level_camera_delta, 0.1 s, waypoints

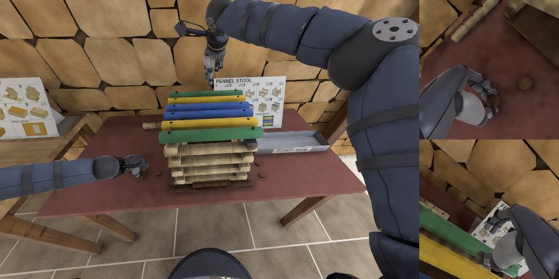R 0 224 561, -1 100 0, -9 0 100, 42, tips 15 19 124, 24 75 125, 6 75 125, -10 40 66, -21 39 59. L -307 552 339, 0 100 -1, 8 -1 -100, 14, tips 14 -32 124, 25 -61 125, 6 -59 125, -10 -43 56, -22 -42 51. Base. Head -1 45. Camera 565, 0 71 71, 100 0 0

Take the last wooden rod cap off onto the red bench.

R502512504500501499501t500500500i500499500m500499500r500499499l500500500 L500510500501500500486t500498500i500501500m500500500r500500500l501501500 B500500500 E499499
